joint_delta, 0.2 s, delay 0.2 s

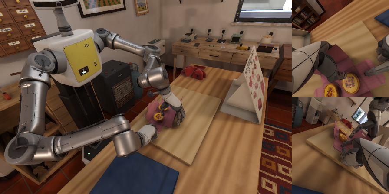R joints 38 52 -35 98 99 -62 -48, 624 -205 0, 4 23 -97, 16 96 23, 0, tips 27 86 102, 31 126 128, 5 44 71, -11 41 63. L joints 74 19 -69 84 53 -86 78, 679 -76 56, -25 0 -97, -97 0 25, 75, tips 14 -21 134, 25 -113 135, 7 -113 135, -11 -114 131. Torso joints 732. Base. Camera 824 -561 581, -38 70 -61, 90 42 -8

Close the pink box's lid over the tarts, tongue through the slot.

R511498465502451495529500t500500500i495464508m500500499r500500500 L493501509524525471510501t500500500i500500500m500500500r500500500 T499 B500500500
